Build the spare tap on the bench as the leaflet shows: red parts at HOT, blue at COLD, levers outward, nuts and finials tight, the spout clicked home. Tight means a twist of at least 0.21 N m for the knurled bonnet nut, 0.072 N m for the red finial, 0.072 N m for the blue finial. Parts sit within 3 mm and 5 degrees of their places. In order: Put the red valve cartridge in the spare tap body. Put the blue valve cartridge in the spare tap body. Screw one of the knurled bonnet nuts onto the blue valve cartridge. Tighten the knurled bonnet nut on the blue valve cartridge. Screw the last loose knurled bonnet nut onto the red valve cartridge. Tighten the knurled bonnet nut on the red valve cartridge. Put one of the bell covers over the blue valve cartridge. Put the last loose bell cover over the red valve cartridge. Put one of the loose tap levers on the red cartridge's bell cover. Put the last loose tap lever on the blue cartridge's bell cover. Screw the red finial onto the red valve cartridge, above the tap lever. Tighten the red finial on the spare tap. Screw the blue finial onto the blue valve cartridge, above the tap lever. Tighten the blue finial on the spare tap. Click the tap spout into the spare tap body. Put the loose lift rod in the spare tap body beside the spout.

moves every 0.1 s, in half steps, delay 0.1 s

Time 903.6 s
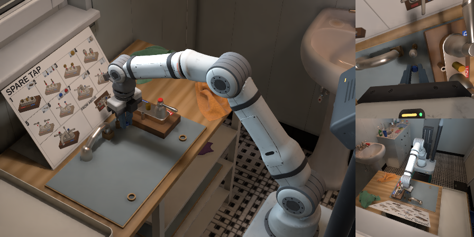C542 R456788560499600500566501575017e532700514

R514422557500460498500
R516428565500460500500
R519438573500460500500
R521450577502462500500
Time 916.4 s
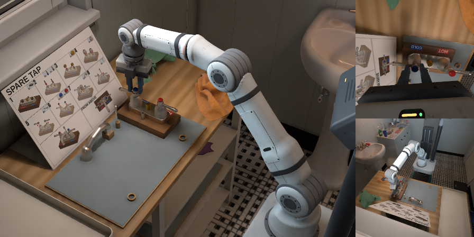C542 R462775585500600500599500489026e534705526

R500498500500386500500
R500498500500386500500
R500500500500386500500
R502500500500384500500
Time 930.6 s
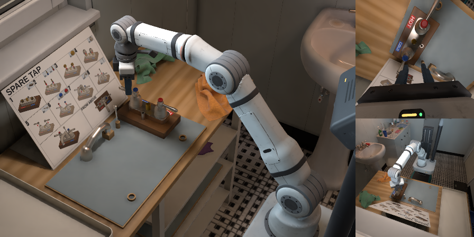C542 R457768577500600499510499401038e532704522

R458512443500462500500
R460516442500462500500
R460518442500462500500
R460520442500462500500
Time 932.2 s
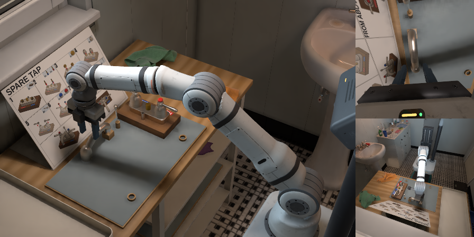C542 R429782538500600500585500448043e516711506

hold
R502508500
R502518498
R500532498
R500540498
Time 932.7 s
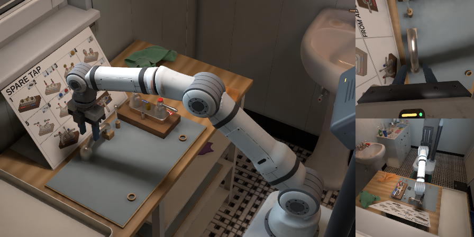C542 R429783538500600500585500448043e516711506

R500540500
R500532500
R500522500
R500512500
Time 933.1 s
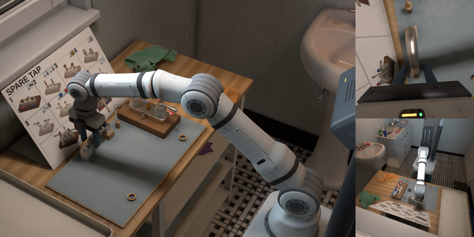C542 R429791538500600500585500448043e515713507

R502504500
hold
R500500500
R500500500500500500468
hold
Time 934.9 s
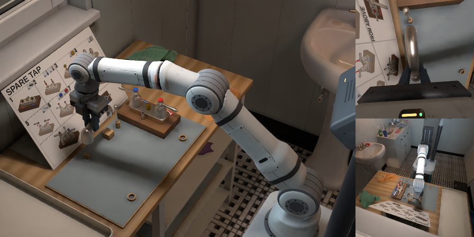C542 R432773541500600500585500448022e518709507

R566430564
R575448571
R579462577
R581476579
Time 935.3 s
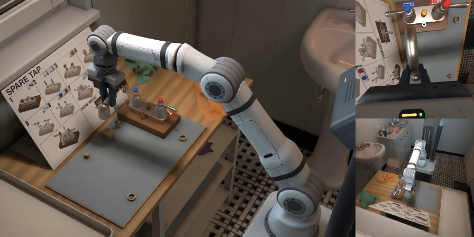C542 R446760555500600499585500448022e528702511

R583488581
R585498581
R583506579
R579518577
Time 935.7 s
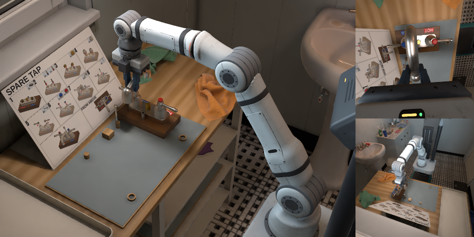C542 R464758571500600499585500448022e538697515

R573530572500500498500
R551544551
R528554524
R508548507
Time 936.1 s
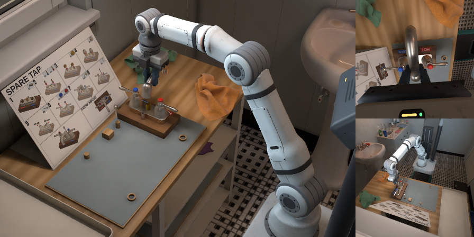C542 R477765584500600499585499448022e544696521

R502534502
R500516500
hold
hold
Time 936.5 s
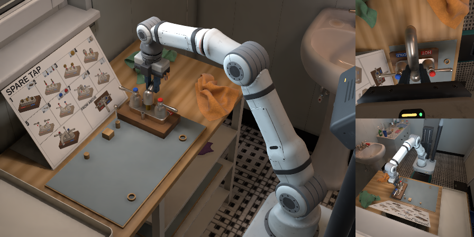C542 R477772584500600499585499448022e544696522

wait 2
R498502500502500500500
R496506500
R498508500
R500508500
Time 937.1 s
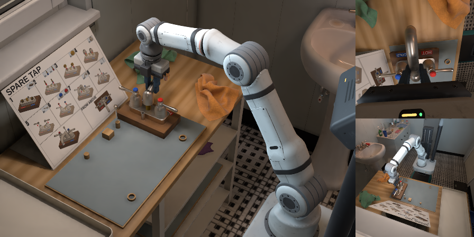C542 R477773584500600500585500448022e544697521

R502510500
R500510500
R500510500
R500510500
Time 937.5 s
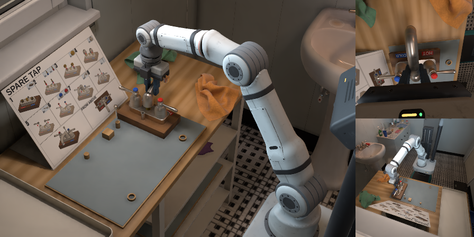C542 R477775584500600500585500448022e543697522

R500510500
R502510500
R502510500
R500510500
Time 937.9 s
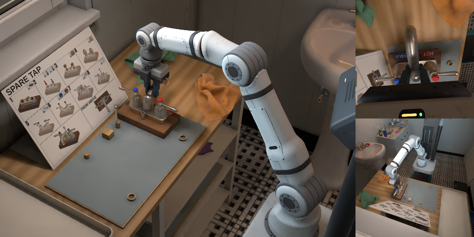C542 R477778584500600500585500448022e543697522

R500508500
R500508498
R500510500
R500508500
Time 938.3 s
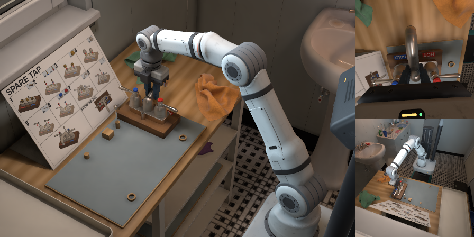C542 R477780584500600500585500448022e543698522

R500508500500498498500
hold
hold
R500500500500500500500
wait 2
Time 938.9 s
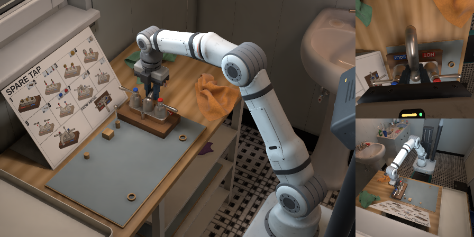C542 R477780584500600500585500448022e543698523

hold
R500498500
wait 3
R500498500500500500515
R500500500500500500510
hold
hold
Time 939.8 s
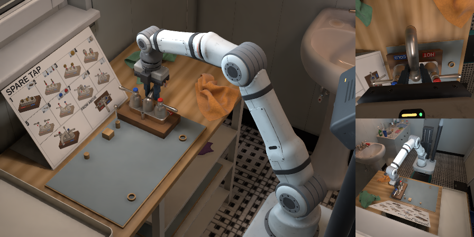C542 R477780584500600500585500448031e543698522

hold
R500490500
R500476500
R498458498504492498500
R492446495512482493500
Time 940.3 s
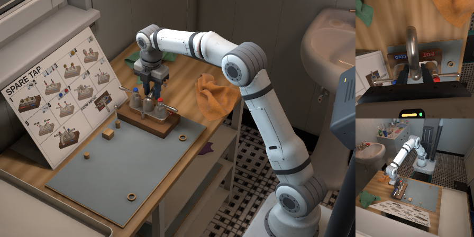C542 R477778584500600500585499448032e543697522

R477448487517474491500
R465458480519470491500
R454474477520470493500
R448484473522470495500
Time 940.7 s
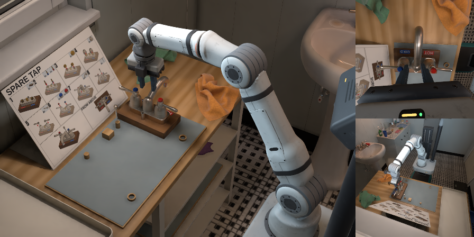C542 R473768582505599510593499463032e541696518

R446492471522468495500
R446498471522468495500
R446504473522468497500
R444508473522470499500
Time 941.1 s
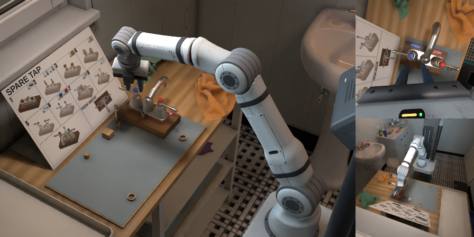C542 R462766577505596527599499485032e537696512

R448510473520470501500
R452516475518472503500
R465516482516478503500
R479516489510486501500
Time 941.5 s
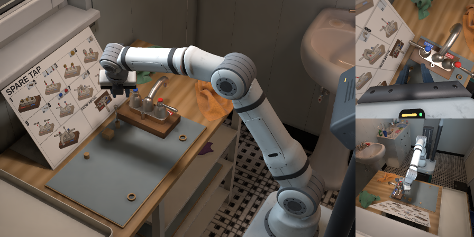C542 R451768571498591541600500506032e534696507

R492510497506492502500
hold
R500500498
hold
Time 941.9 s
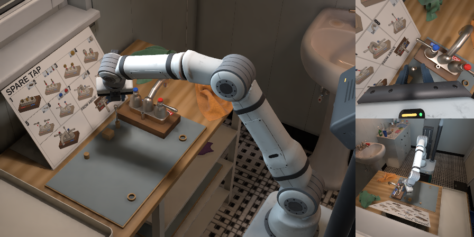C542 R448770570494589546599500513032e534696505

hold
R498502500
R496508498
R494520498
R496530498
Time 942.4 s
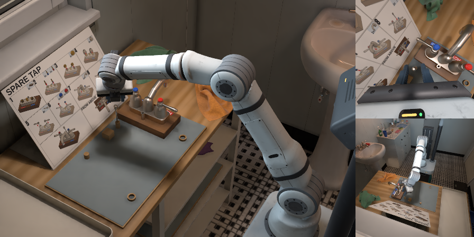C542 R447771570494589546599500513032e533696505

R498534498498500498500
R500530498
R500522500500500500500
R500514502
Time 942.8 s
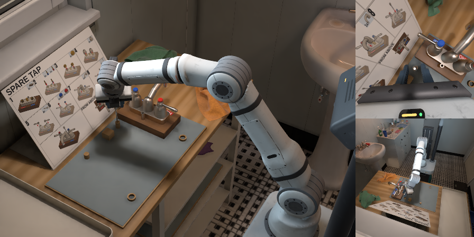C542 R447778569495589545599500513032e531698506

hold
R500502500
R500500500500500500468
hold
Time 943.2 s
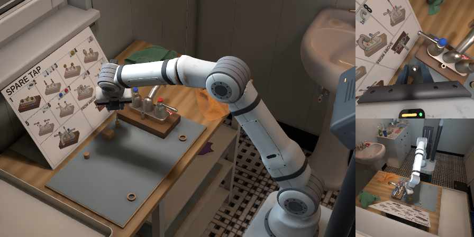C542 R447780569494589545599500513032e531698506

hold
hold
hold
hold
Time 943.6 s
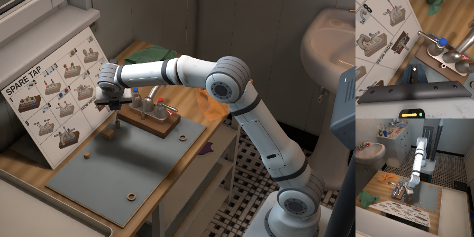C542 R447780570494589545599500513012e531698506

hold
hold
R502484498
R502466500
R504440500500492502500
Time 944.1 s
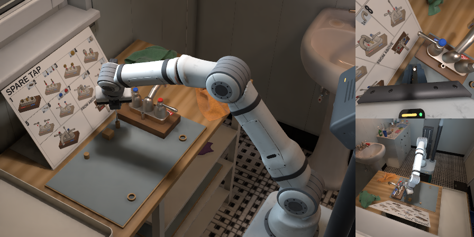C542 R447778569494589545599500513011e531698506

R508424501500484502500
R524420502500474500500
R540428505498466500500
R557440508498462502500
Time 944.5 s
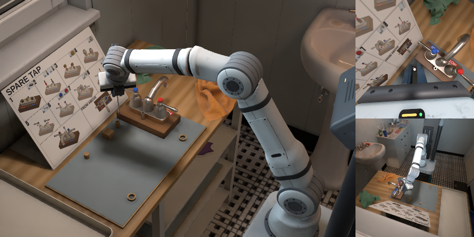C542 R450763570488589544596500527011e538693504

R567448510498462502500
R573460511498462500500
R571476512498464500500
R551506507500474500500
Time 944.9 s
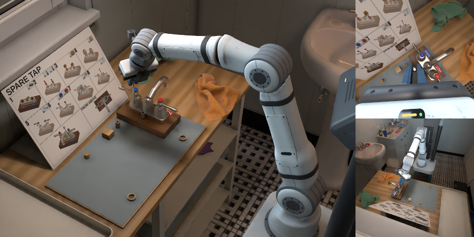C542 R464753572475589537585502552011e554685501

R526534502500486500500
R508542501
R502532502
R500516500
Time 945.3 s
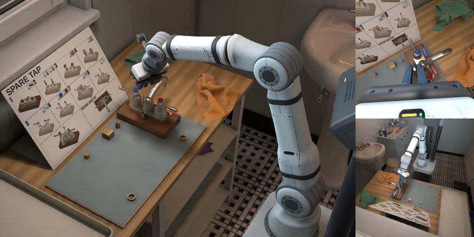C542 R469759573471589535580503560011e560683500

hold
hold
hold
R500500500500498500500
R498502498
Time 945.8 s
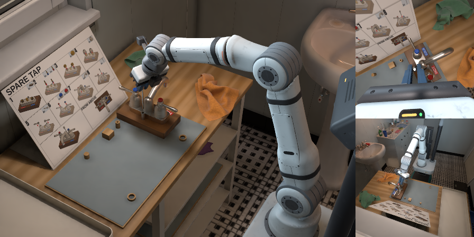C542 R469760573471589535580502560011e559683500

R498506498
R498510500
R500510500
R500510500
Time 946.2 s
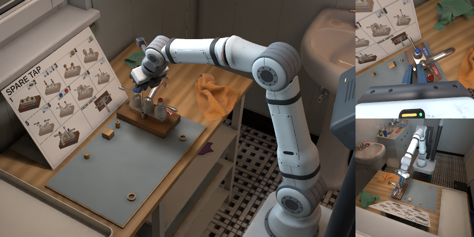C542 R468762573471589535580502561011e559683500

R500510500
R500512500
R500512500
R500510500
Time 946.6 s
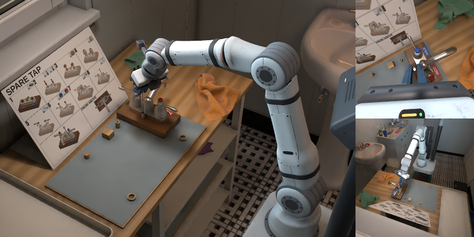C542 R468764573471589535580502561011e558683501

R500510500
R500510500
R500510500
R500510500
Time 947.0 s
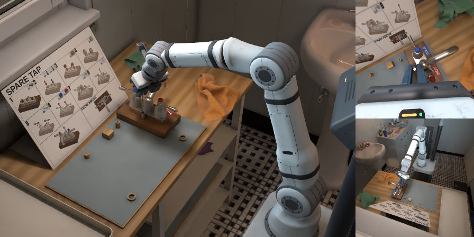C542 R468767573471589535580502561011e558683501

R500510500
R500510500
R500510500
R500510500
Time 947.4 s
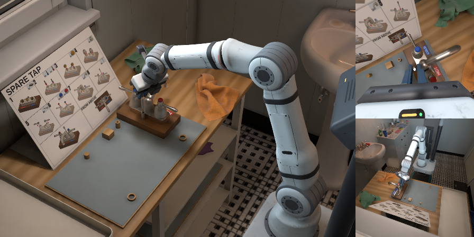C542 R468769573471589535580502561011e557684502

R500510500
R500510500
R500510500
R500510500
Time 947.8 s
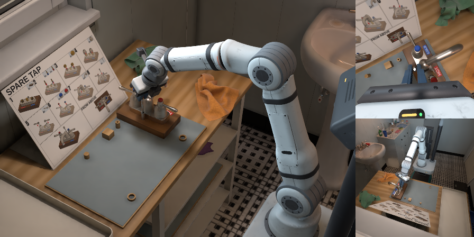C542 R468771573471589535580502560011e556684502

R500508500
hold
hold
R500502500500500498514
R500502500500500498511
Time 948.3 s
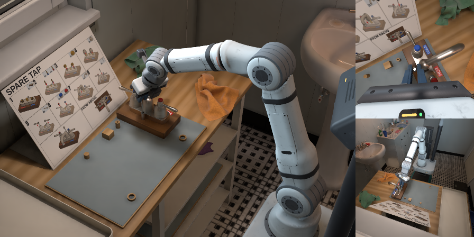C542 R468772573471589535580502560011e556684502

hold
hold
R502488500
R502468500
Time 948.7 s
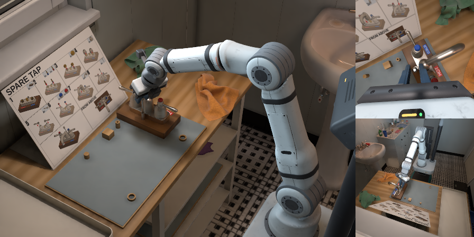C542 R468772573472589535580502560022e556684503

R510442493498500498528
R525418480496500496500
R546414467496500494500
R561426456496500492500
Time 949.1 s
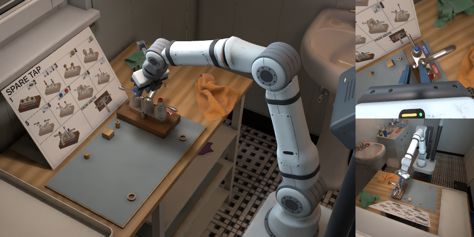C542 R471762571473590533580502560024e560682500

R559452456494500492500
R544472467496500494500
R527488482
hold
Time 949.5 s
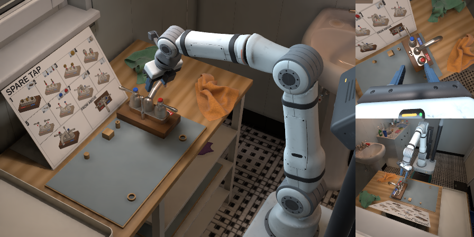C542 R482750563477592530580500561050e570679492

R502500498
hold
hold
hold
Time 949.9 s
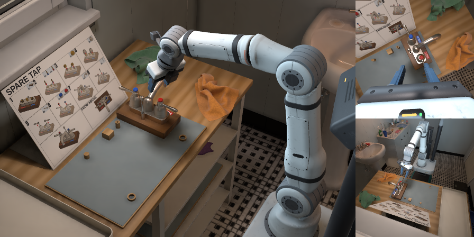C542 R483750562477593530580500561050e572678491

hold
hold
hold
hold
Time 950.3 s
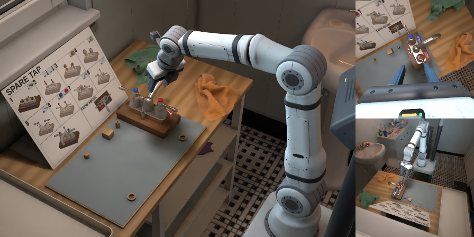C542 R483750562477593530580500561050e572678491

hold
hold
hold
hold
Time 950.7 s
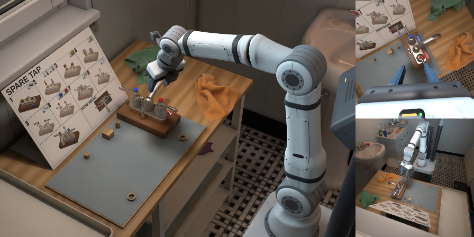C542 R483750562477593530580500561050e572678491

done
